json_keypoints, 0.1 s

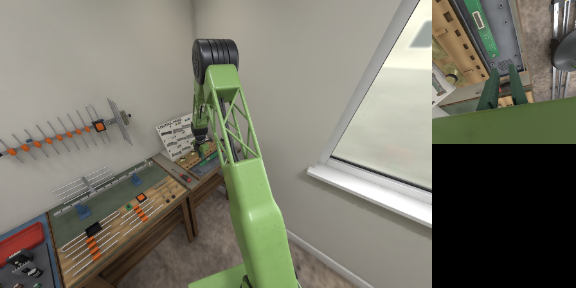R 801 49 106, 0 0 -100, -87 -49 0, 20. Base. Camera 25 170 760, 79 -23 -56, -28 -96 0
{"arm": {"points": [800.7, 49.3, 225.7, 818.6, 58.8, 105.7, 783.9, 39.4, 105.6]}, "base": [0.0, 0.0, 0.000]}

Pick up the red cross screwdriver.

{"arm": {"points": [800.7, 49.6, 225.7, 818.6, 59.0, 105.8, 784.0, 39.6, 105.6]}, "base": [0.2, -0.3, 0.001]}
